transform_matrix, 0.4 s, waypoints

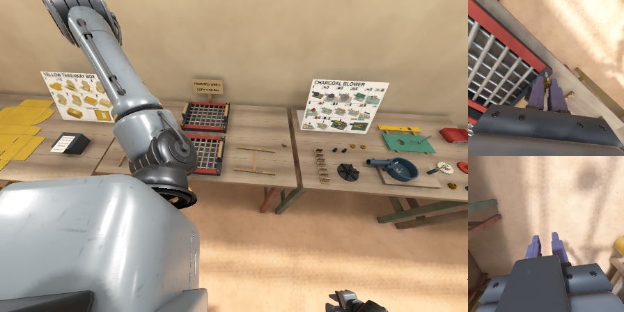R 554 -130 771, 0 0 -100, 0 -100 0, 24. L -152 493 918, 0 0 -100, -93 -37 0, 13. Base. Head 85 58. Camera 166 69 1606, 5 53 -85, 100 -9 0
right matrix: 1.000 0.001 0.002 0.554 0.001 -1.000 -0.005 -0.130 0.002 0.005 -1.000 0.771; gripper: 0.024
left matrix: 0.373 -0.928 0.001 -0.152 -0.928 -0.373 0.001 0.493 -0.001 -0.001 -1.000 0.918; gripper: 0.013
base: 0.000 0.000 0.000
head: 1.482 1.011

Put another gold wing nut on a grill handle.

left matrix: 0.406 -0.914 0.001 -0.151 -0.914 -0.406 0.002 0.491 -0.001 -0.002 -1.000 0.907; gripper: 0.000
